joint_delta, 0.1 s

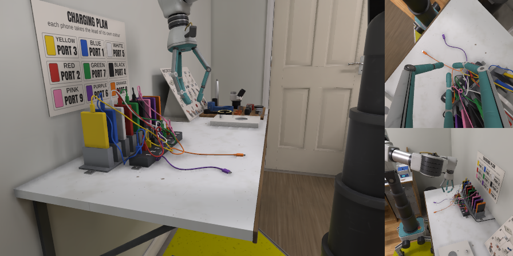R joints 85 45 -110 117 88 -68 58, 441 -129 184, -18 10 -98, 96 23 -15, 26, tips 0 -22 199, 15 9 199, -16 9 200. Torso joints 514. Base. Camera 214 562 286, 30 -92 -25, -95 -30 -2

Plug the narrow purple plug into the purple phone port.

R465487492508481521636500t500500500i500500500m500500500 B500500500
